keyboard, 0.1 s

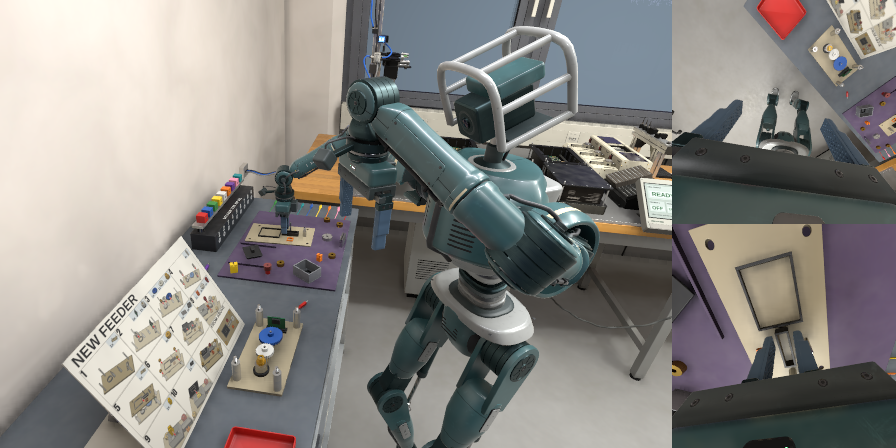R -147 785 1373, 1 100 0, 8 0 100, 27. L 61 348 633, 0 100 0, -41 0 91, 110. Base. Camera 824, 3 48 88, 100 -5 0

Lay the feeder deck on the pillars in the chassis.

R> f3
